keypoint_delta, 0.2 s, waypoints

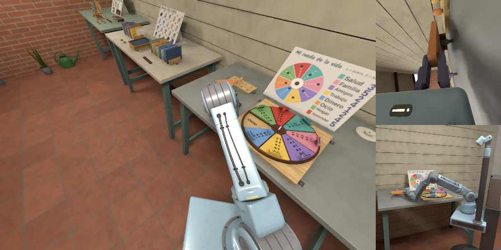R 248 551 751, 38 7 92, 0 100 -8, 14. Base. Camera 1448, 0 76 65, 100 0 0

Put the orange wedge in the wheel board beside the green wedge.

R500499493500515499500488501 B500500500
